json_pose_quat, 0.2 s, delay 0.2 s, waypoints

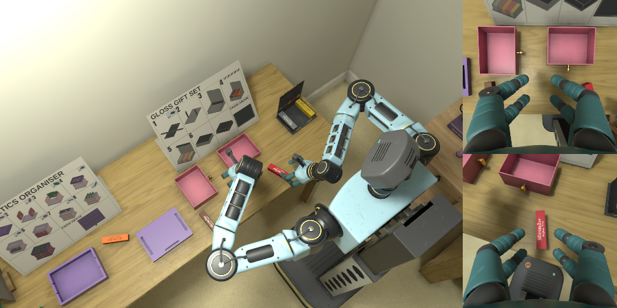R 323 66 88, 55 19 -82, 33 -95 0, 43, tips 19 -30 131, 19 29 131, -19 29 131, -19 -30 131. L 417 258 161, 34 0 -94, 0 -100 1, 32, tips 19 24 131, 19 -25 131, -19 -25 131, -19 25 131. Base. Camera -11 563 1515, 34 -23 -91, -59 -81 -2
{"right": {"position": [0.323, 0.066, 0.088], "rotation": [0.052, -0.940, -0.156, -0.299], "gripper": 0.043, "thumb": [0.019, -0.030, 0.131], "index": [0.019, 0.029, 0.131], "middle": [-0.019, 0.029, 0.131], "ring": [-0.019, -0.030, 0.131]}, "left": {"position": [0.417, 0.258, 0.161], "rotation": [0.002, 0.985, 0.002, 0.173], "gripper": 0.032, "thumb": [0.019, 0.024, 0.131], "index": [0.019, -0.025, 0.131], "middle": [-0.019, -0.025, 0.131], "ring": [-0.019, 0.025, 0.131]}, "base": [0.000, 0.000, 0.000]}

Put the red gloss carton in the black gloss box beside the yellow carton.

{"right": {"position": [0.334, 0.067, 0.053], "index": [0.019, 0.030, 0.131], "middle": [-0.019, 0.030, 0.131]}, "left": {"position": [0.418, 0.258, 0.161], "rotation": [0.002, 0.985, 0.002, 0.175], "thumb": [0.019, 0.024, 0.130], "index": [0.019, -0.024, 0.131], "middle": [-0.019, -0.024, 0.131], "ring": [-0.019, 0.025, 0.132]}}
